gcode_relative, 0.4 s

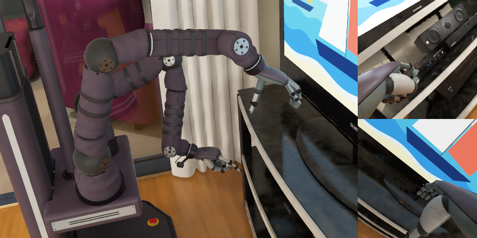R 628 -253 861, 0 0 -100, 100 0 0, 114, tips 15 -24 137, 21 109 141, 4 109 141, -13 110 136, -28 111 118. L 533 77 405, 44 -16 -88, -83 30 -47, 0, tips 34 -88 105, 29 -117 140, 5 -31 67, -9 -29 61, -22 -31 56. Camera 179 -1461 1534, 12 87 -47, 97 -19 -12

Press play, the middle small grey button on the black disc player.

M2
